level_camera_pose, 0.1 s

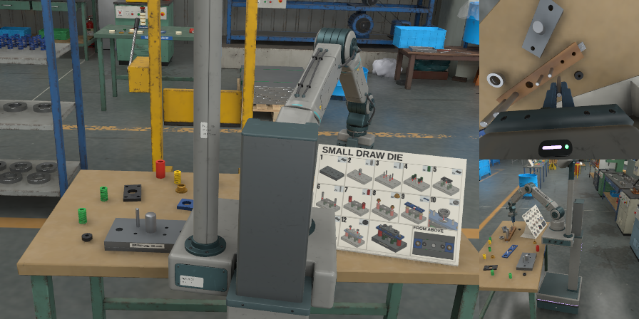R 398 674 1657, 0 100 1, 87 0 -49, 9. Base. Camera 809, 1 37 93, 100 -3 0
R600669664500600501587500451009 B500500500

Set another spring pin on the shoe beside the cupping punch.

R591661654500600500595500468000
